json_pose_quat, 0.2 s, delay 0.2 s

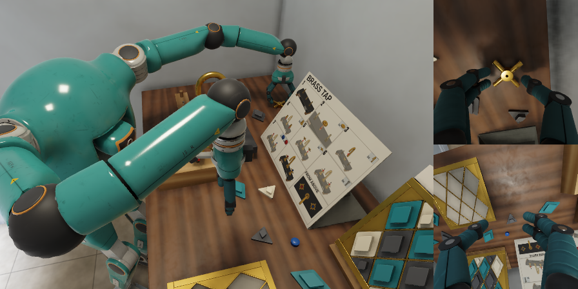R 525 -121 222, 0 0 -100, -38 93 0, 59, tips 0 -39 146, 12 37 146, -12 37 146. L 537 607 36, 0 0 -100, 98 22 0, 52, tips 0 35 145, 12 -34 146, -12 -34 147. Base. Camera 638 -486 692, -26 71 -65, 94 33 -2
{"right": {"position": [0.525, -0.121, 0.222], "rotation": [0.000, 0.193, -0.981, -0.001], "gripper": 0.059, "thumb": [0.000, -0.039, 0.146], "index": [0.012, 0.037, 0.146], "middle": [-0.012, 0.037, 0.146]}, "left": {"position": [0.537, 0.607, 0.036], "rotation": [0.002, -0.624, -0.781, 0.000], "gripper": 0.052, "thumb": [0.000, 0.035, 0.145], "index": [0.012, -0.034, 0.146], "middle": [-0.012, -0.034, 0.147]}, "base": [0.000, 0.000, 0.000]}

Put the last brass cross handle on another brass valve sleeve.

{"left": {"position": [0.535, 0.607, 0.019], "gripper": 0.050, "index": [0.012, -0.033, 0.146]}}
